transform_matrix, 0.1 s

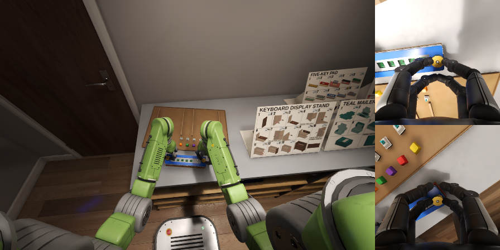R 430 -137 53, 0 0 -100, -70 -71 0, 11, tips 18 -14 146, 18 12 146, -18 16 146, -18 -17 146. L 468 62 51, 0 0 -100, 32 95 0, 12, tips 18 14 145, 18 -15 145, -18 -5 141, -18 5 141. Base. Head -6 52. Camera 107 -8 772, 61 -6 -79, -10 -100 0
right matrix: 0.710 -0.704 -0.001 0.430 -0.704 -0.710 -0.001 -0.137 0.000 0.001 -1.000 0.053; gripper: 0.011; thumb: 0.018 -0.014 0.146; index: 0.018 0.012 0.146; middle: -0.018 0.016 0.146; ring: -0.018 -0.017 0.146
left matrix: -0.949 0.316 -0.002 0.468 0.316 0.949 0.004 0.062 0.003 0.003 -1.000 0.051; gripper: 0.012; thumb: 0.018 0.014 0.145; index: 0.018 -0.015 0.145; middle: -0.018 -0.005 0.141; ring: -0.018 0.005 0.141
base: 0.000 0.000 0.000
head: -0.096 0.909

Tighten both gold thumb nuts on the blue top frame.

right matrix: 0.692 -0.722 -0.001 0.430 -0.722 -0.692 -0.001 -0.136 0.000 0.001 -1.000 0.053; gripper: 0.000; thumb: 0.018 0.005 0.137; index: 0.018 -0.015 0.131; middle: -0.018 -0.014 0.131; ring: -0.018 0.015 0.131
left matrix: -0.937 0.349 0.003 0.468 0.349 0.937 0.003 0.062 -0.001 0.004 -1.000 0.051; gripper: 0.000; thumb: 0.018 -0.011 0.133; index: 0.018 0.021 0.125; middle: -0.018 0.018 0.128; ring: -0.018 -0.018 0.128
head: -0.097 0.908
